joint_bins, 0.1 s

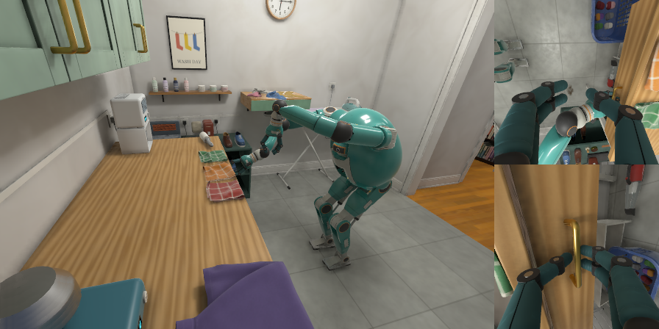R joints 102 37 -89 66 -163 47 94, 806 -97 795, 89 0 -46, -46 0 -89, 10, tips 0 -15 145, 12 12 147, -12 12 147. L joints 124 44 -70 68 -84 94 48, 622 64 980, 10 -9 -99, 99 -7 10, 27, tips 0 23 145, 12 -21 147, -12 -21 147. Torso joints 374. Base. Camera 1025 1081 1433, -24 -86 -44, -97 25 3

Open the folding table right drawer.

128 128 128 128 128 128 128 3 128 129 128 128 127 128 128 127 128 128 128 128 128 128 128 128 55 128 128 128 128 128 128 128 128 128 128 128 128 128
